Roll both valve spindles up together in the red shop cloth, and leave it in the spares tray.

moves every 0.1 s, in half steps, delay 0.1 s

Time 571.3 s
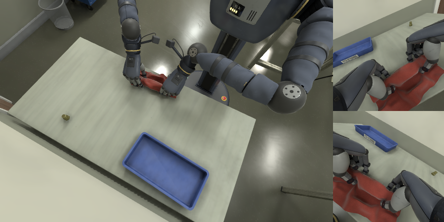C569 R479661345525597492474499403019t516518625i515561627m506543574r490540566l479539559e460612451 L503662336473595516550500587011t517472624i516436626m507456566r490460559l479460553e589601299

Rt503541486i508462480m500500497r500500497 Lt502466486i506536483r500499498
Rt502539486i507465481m500500497r500500497l501501497 Lm500499498r499499499l500499499
Rm500500497r500500497 Ll500499499
Ri505475485m500500497r500500497l500500498 Lr500499499
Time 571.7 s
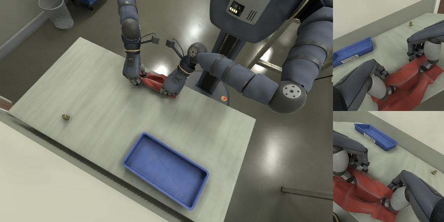C569 R479662345525597493473500404003t518527624i517548623m506544570r490540562l479540556e460612451 L503662337473595516550500587001t517467623i516445624m507456563r490459557l478459552e589601299

Rt501532487i506474485m500500497r500500497l500500498 Lr500498499
Rt501533487i506473485m500500497l500500498 Lt502471488
Rt501533487i506471484m500500497r500501497l500501498 Li506528485
Rt501533487i507469483m500500497l500501498 Lt502471487
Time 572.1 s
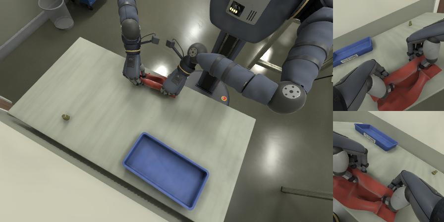C569 R479662345525597493474500404003t518529624i517550625m506544566r490540559l479540553e460612451 L503662337473595516550499587001t517466623i516445624m507455563r490457556l478458551e589601299

Rt501534486i507468482 Lt502470487i506529485
Ri507467481m500501498r500501499l500501499
Rt501534486i507467480
Rm500501499r499501499 Li506530484
